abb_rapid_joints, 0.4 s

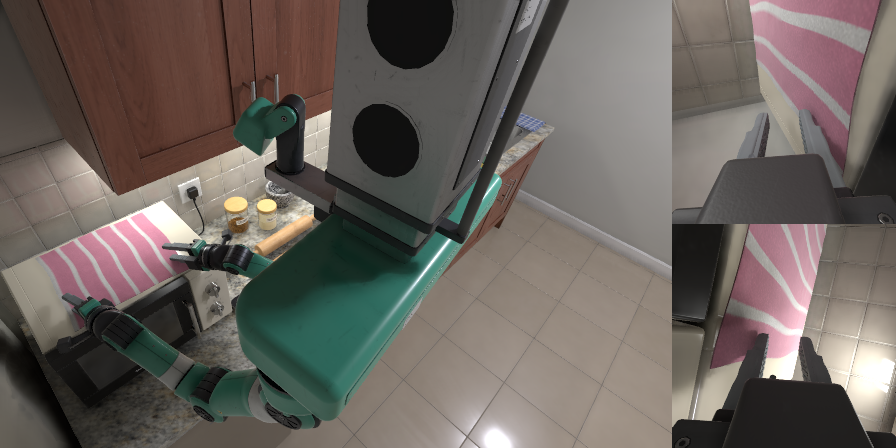R joints -27 34 76 -18 -42 -73, 605 48 301, 91 23 -35, 34 9 94, 31. L joints 12 32 79 10 -42 -100, 639 303 300, 93 7 -35, -35 -3 -94, 31. Torso joints 565. Base. Camera -161 403 1140, 40 -62 -68, -80 -60 8
T_ROB_R: MoveAbsJ [-26.6,33.7,75.9,-17.5,-41.8,-72.5], vmax, fine, tool0;
T_ROB_R: g_MoveTo 31.3;
T_ROB_L: MoveAbsJ [11.8,31.8,79.3,10.2,-42.2,-100.1], vmax, fine, tool0;
T_ROB_L: g_MoveTo 30.6;
Set_torso [565.3];
Set_base [0.0,0.0,0.0];

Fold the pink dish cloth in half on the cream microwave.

T_ROB_R: MoveAbsJ [-29.3,28.0,85.5,-19.7,-46.2,-70.9], vmax, fine, tool0;
T_ROB_R: g_MoveTo 32.2;
T_ROB_L: MoveAbsJ [13.5,25.2,90.2,11.7,-46.8,-101.2], vmax, fine, tool0;
T_ROB_L: g_MoveTo 31.6;
Set_base [-0.1,0.0,0.0];
